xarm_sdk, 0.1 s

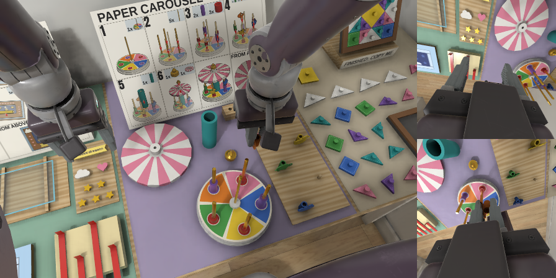R 403 -71 985, 0 0 -100, -19 -98 0, 15. L 464 234 1011, 0 0 -100, 0 -100 0, 66. Base. Camera 149 109 1469, 49 -16 -86, -31 -95 0
right.set_servo_cartesian([402.5, -70.9, 985.5, 179.8, 0.1, -10.9])
right.set_gripper_position(140)
left.set_servo_cartesian([464.2, 234.4, 1010.8, 179.8, 0.2, 0.1])
left.set_gripper_position(598)
base.move(0.0, 0.0, 0.0)

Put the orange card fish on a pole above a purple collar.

right.set_servo_cartesian([405.6, -50.5, 985.7, 180.2, 0.2, -20.4])
right.set_gripper_position(92)
left.set_servo_cartesian([464.3, 234.3, 1010.8, 179.8, 0.2, 0.1])
base.move(0.1, 0.0, 0.0)
